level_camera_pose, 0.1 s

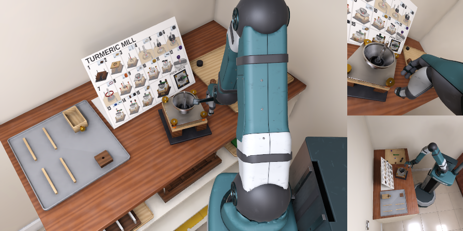R 124 893 743, -8 100 0, 5 0 100, 37, tips 15 21 124, 23 73 126, 7 73 125. Base. Camera 1029, -1 78 62, 100 1 0
R531723436492600500505500600037t500500500i500500500m500500500 B500500500

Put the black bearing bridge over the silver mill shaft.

R532723437492600500505500600037
